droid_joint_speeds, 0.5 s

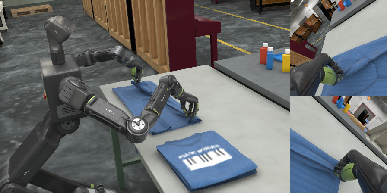R joints 53 41 -43 100 42 -83 37, 569 -229 837, 1 1 -100, 100 4 1, 0, tips 14 37 125, 21 49 125, 4 49 125, -12 47 122, -28 49 109. L joints 70 55 -63 124 49 -99 78, 465 240 883, 0 -1 -100, -94 -34 1, 0, tips 13 -36 125, 21 -49 125, 6 -52 126, -12 -47 122, -28 -49 109. Torso joints 307. Base. Camera -88 -1674 1611, 27 88 -39, 94 -33 -9

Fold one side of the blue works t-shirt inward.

[-0.03, 0.01, 0.00, 0.01, -0.01, 0.02, 0.01, 0.99, 0.000, 0.000, 0.000, 0.000, 0.000, 0.000, 0.000, 0.000, 0.000, 0.000, 0.000, 0.000, 0.000, 0.000, 0.000, -0.13, -0.06, -0.19, 0.06, -0.22, -0.12, 0.43, 1.00, 0.000, 0.000, 0.000, 0.000, 0.000, 0.000, 0.000, 0.000, 0.000, 0.000, 0.000, 0.000, 0.000, 0.000, 0.000, -0.002, 0.000, 0.000, 0.000]
